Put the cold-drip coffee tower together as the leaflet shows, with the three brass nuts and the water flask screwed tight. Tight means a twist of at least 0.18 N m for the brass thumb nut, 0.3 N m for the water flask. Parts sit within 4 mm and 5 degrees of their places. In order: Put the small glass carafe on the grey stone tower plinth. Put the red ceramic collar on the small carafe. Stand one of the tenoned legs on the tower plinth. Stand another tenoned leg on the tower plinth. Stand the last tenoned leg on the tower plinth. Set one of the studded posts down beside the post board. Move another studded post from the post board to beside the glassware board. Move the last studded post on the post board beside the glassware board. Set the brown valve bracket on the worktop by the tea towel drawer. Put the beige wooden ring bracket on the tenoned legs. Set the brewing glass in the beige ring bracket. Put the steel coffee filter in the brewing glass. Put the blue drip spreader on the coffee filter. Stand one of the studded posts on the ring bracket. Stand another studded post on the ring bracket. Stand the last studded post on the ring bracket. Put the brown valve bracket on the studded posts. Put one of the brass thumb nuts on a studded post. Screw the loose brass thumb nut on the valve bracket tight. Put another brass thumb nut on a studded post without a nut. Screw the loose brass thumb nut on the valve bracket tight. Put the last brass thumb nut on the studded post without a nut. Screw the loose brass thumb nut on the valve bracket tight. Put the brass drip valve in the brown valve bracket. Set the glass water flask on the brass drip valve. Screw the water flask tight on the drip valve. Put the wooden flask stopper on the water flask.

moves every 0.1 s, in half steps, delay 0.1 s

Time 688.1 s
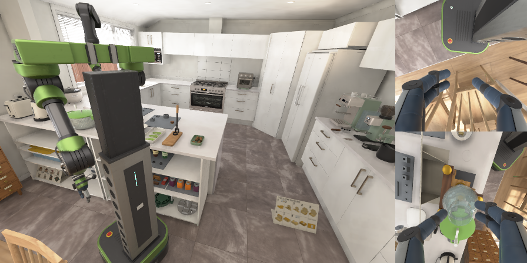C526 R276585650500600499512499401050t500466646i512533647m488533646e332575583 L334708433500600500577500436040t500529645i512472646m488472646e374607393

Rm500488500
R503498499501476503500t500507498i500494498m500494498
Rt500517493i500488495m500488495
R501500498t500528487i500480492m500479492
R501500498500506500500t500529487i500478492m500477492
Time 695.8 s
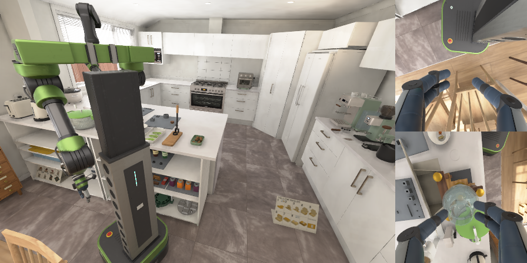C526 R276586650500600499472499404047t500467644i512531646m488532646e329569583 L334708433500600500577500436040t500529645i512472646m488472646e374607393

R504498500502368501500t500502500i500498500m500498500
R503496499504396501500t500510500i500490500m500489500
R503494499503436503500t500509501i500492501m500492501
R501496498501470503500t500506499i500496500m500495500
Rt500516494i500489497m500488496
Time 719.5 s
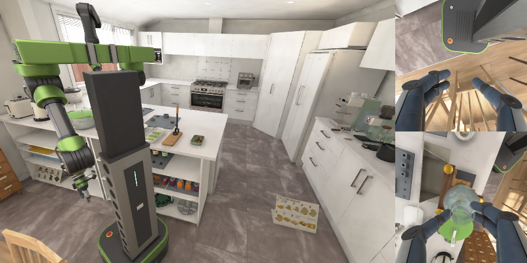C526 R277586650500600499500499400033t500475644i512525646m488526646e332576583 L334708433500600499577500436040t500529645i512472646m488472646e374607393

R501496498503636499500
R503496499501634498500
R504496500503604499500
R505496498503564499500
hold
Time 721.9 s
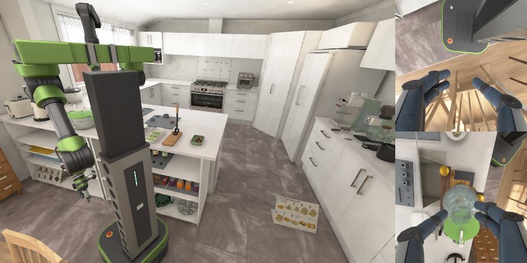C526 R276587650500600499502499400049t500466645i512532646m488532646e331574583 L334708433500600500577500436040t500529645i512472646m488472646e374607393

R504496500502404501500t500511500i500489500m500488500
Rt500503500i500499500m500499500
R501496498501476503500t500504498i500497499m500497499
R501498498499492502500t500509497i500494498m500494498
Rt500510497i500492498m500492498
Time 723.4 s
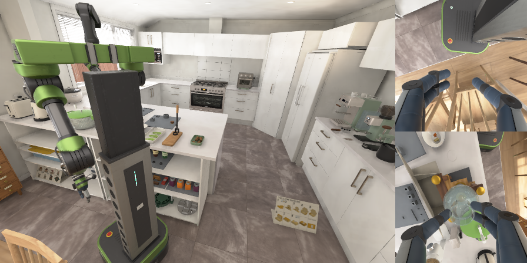C526 R276587650500600500450499413034t500474644i512525646m488526646e328566583 L334708433500600499577500436040t500529645i512472646m488472646e374607393

Rt500509498i500493499m500492498
R503498499500502500500t500510498i500492499m500490498
Rt500512497i500491498m500489497
Rt500514496i500490497m500488497
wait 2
Ri500490497
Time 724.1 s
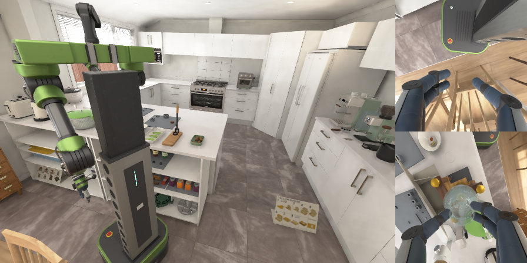C526 R276587650500600500445500417034t500474645i512525646m488526646e327564583 L334708433500600500577500436040t500529645i512472646m488472646e374607393

R501500498
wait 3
R501500498500536500500
R501500498500564500500
R503500499500566500500
Rt500511497i500492498m500490498
Rt500509498i500494499m500492498
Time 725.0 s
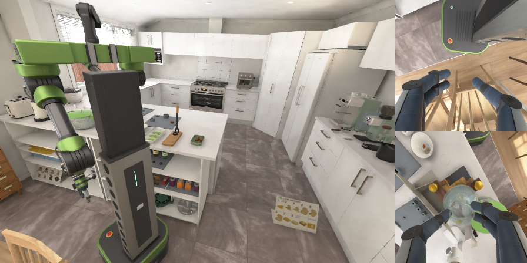C526 R276587650500600500427500432034t500474645i512525646m488526646e326556584 L334708433500600500577500436040t500529645i512472646m488472646e374607393

R503500497t500511497i500492498m500491497
Rt500512497i500491498m500489497
Rt500514496i500489497m500488497
Rt500511497i500492498m500491498
Rt500503499i500497499m500497499
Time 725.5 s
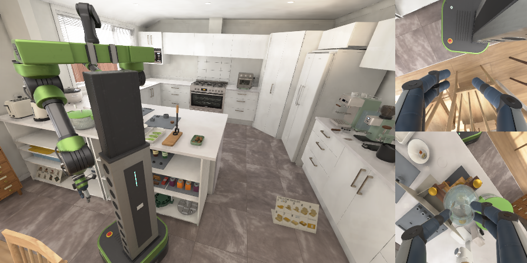C526 R276587650500600500422500438035t500474645i512525646m488526646e326553585 L334708433500600500577500436040t500529645i512472646m488472646e374607393

R503500499500492500500t500499500i500501500m500501500
R501500498500460500500t500498500i500502500m500502500
R500500500500422500500t500497500i500504500m500503500
R501500498500390500500t500496500i500504500m500504500
R503498499502374501500t500495500i500505500m500504500
R505498498502370501500t500496501
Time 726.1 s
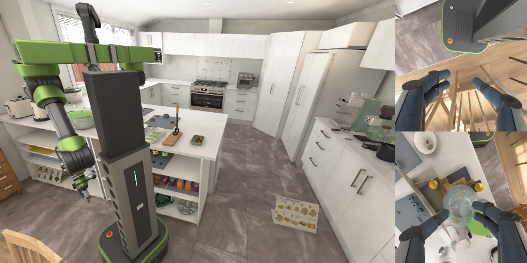C526 R276587650500600499445499417043t500470645i512529646m488530646e327563584 L334708433500600499577500436040t500529645i512472646m488472646e374607393

R507498498502368501500i500503501
R507498498502368501500
R504498500502374501500t500504500i500496500m500496500
R503496499502406501500t500512500i500488500m500489501
R502496501501444503500t500502500i500499500m500499501
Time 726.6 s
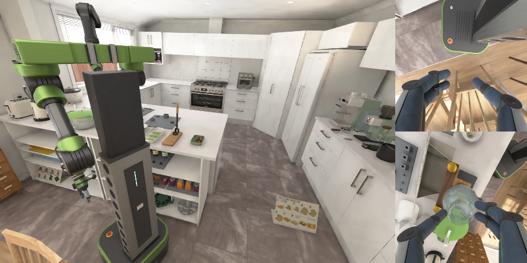C526 R276587650501600499529499404048t500466646i512532647m488532646e334578584 L334708433500600500577500436040t500529645i512472646m488472646e374607393

Rt500506498i500495499m500496499
Rt500511496i500493497m500492497
R503498497t500516495i500488497m500488497
R503498497500506500500t500514496
R503498497500544500500t500512497i500491498
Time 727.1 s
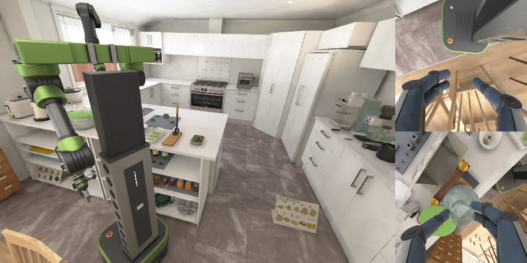C526 R276587650500600500552500414035t500474644i512525646m488527646e336579585 L334708433500600499577500436040t500529645i512472646m488472646e374607393

R503498497500580500500t500509498i500493499m500491498
R501498498502580501500
Rt500511497i500492498m500489497
Rt500510498i500493498m500491498
Rm500490498
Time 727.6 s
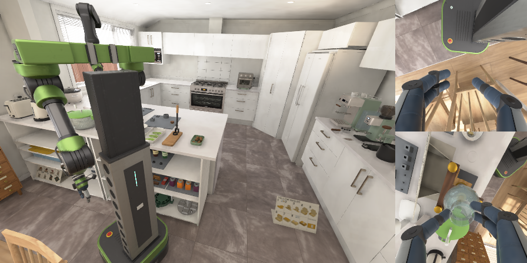C526 R277587650499600500518500402035t500474645i512525646m488527646e333577583 L334708433500600499577500436040t500529645i512472646m488472646e374607393

Rt500512497i500491498m500489497
Rt500514496i500490498m500488497
R503498497500506500500t500515495i500490497m500487496
R503498497500528500500
R503498499500552500500t500514496m500487497
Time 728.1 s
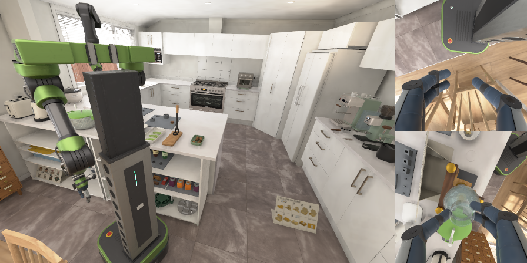C526 R277587650500600500513500401034t500474645i512524646m488526646e333577583 L334708433500600499577500436040t500529645i512472646m488472646e374607393

R501498498500550500500
hold
hold
hold
hold
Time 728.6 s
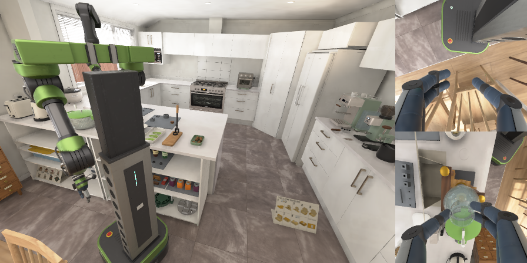C526 R277587650500600500491500400034t500474645i512524646m488527646e331574583 L334708433500600500577500436040t500529645i512472646m488472646e374607393

hold
R501498496500518500500
R501496496500532500500
R501496496500532500500
hold
hold
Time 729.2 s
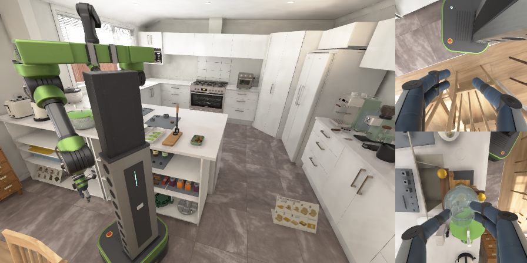C526 R277587650500600500478500402034t500474645i512524646m488527647e330572583 L334708433500600499577500436040t500529645i512472646m488472646e374607393

hold
hold
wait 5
R501496498500496500500
R501496498500488500500
R503496499500484500500
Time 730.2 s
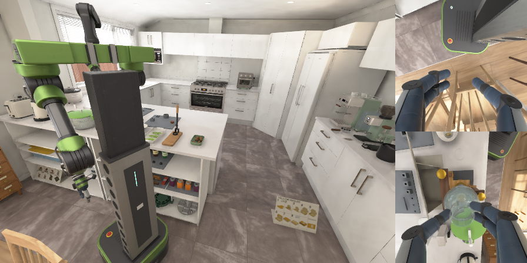C526 R276587650500600500478500403034t500474645i512524646m488527647e330572583 L334708433500600499577500436040t500529645i512472646m488472646e374607393

R503496497500484500500
hold
Rt500510497i500493498m500489497
Rt500504499i500498499m500496499
Rt500499500i500501500m500501500
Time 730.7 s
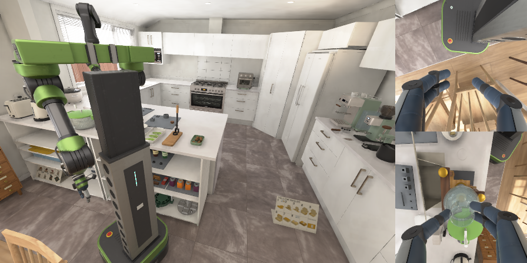C526 R277587650500600500486500401036t500473645i512525646m488528647e331573583 L334708433500600499577500436040t500529645i512472646m488472646e374607393

Rt500498500i500502500m500502500
Rt500497500i500503500m500503500
R501498498t500496500i500504500m500504500
R501500498500498500500t500488501i500513501m500511500
Rt500487501i500514501m500511500
hold
